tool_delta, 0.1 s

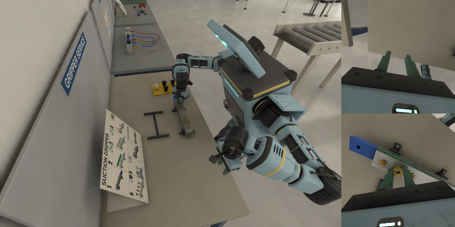R 73 786 896, 0 100 0, 79 0 -61, 25. L 236 689 360, 0 100 0, -24 0 97, 40. Base. Camera 877, 1 70 71, 100 -1 0

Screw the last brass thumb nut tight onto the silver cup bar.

R501499500500500554475 L500500500 B500500500
